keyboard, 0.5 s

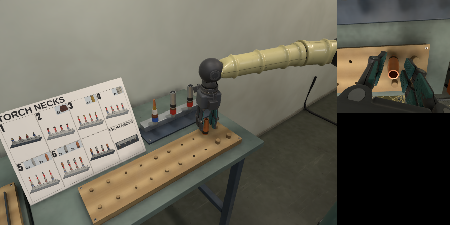R 141 590 751, 0 100 0, 97 0 26, 42. Camera 643, -1 58 81, 100 2 0

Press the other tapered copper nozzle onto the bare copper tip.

> f4 x32
